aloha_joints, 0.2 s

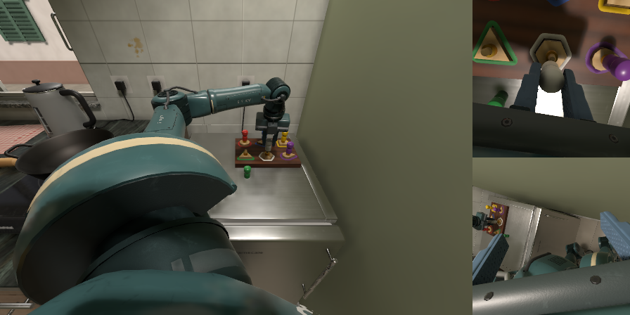R joints 31 132 44 97 -27 99 -126, 187 -237 580, 60 31 -74, -2 -92 -40, 110. L joints 78 76 -74 90 -103 89 67, 463 500 101, 11 14 -98, 80 -61 0, 25. Torso joints 379. Base. Head 60 38. Camera 72 75 469, 39 68 -62, 87 -50 0
[1.354, 1.320, -1.299, 1.576, -1.790, 1.559, 1.164, 0.23, 0.534, 2.298, 0.773, 1.686, -0.479, 1.720, -2.191, 1.00, 0.379, 0.000, 0.000, 0.000, 1.048, 0.664]

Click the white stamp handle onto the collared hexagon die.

[1.353, 1.309, -1.299, 1.542, -1.792, 1.553, 1.141, 0.00, 0.534, 2.299, 0.773, 1.686, -0.479, 1.719, -2.191, 1.00, 0.379, 0.000, 0.000, 0.000, 1.047, 0.665]
